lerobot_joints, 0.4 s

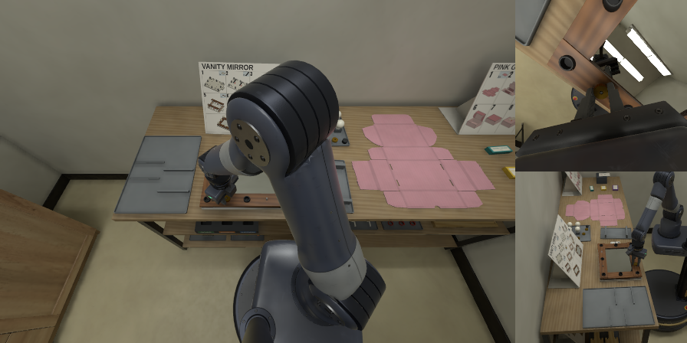R joints -57 39 100 0 40 167, 280 337 859, 0 0 -100, 94 -35 0, 25. Torso joints 504. Base. Camera 8 168 1515, 52 10 -85, 20 -98 0
{"j1.pos": -56.7, "j2.pos": 39.4, "j3.pos": 100.5, "j4.pos": 0.1, "j5.pos": 40.1, "j6.pos": 167.0, "grip.pos": 23, "t1.pos": 503.8, "forward.pos": 0.0, "left.pos": 0.0, "turn_left.pos": 0.0}

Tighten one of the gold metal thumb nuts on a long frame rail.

{"j1.pos": -56.7, "j2.pos": 39.3, "j3.pos": 100.5, "j4.pos": 0.0, "j5.pos": 40.1, "j6.pos": 132.2, "grip.pos": 32, "t1.pos": 503.8, "forward.pos": 0.0, "left.pos": -0.2, "turn_left.pos": 0.0}
